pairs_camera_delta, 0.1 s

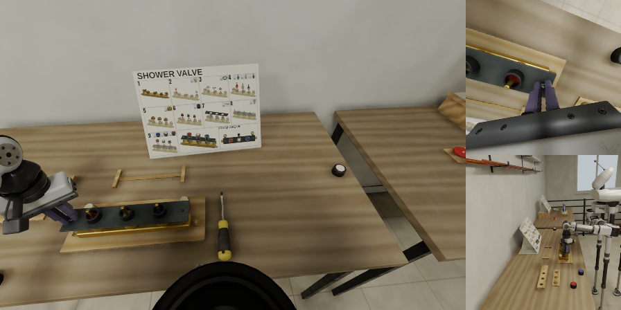R -398 151 489, -1 67 74, -81 43 -40, 9. Base. Head -6 47. Camera 557, 0 -68 -73

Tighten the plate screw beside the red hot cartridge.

position x=+0 y=+0 z=+0 grip=+15 | base forward=+0 left=+0 turn_left=+0.0
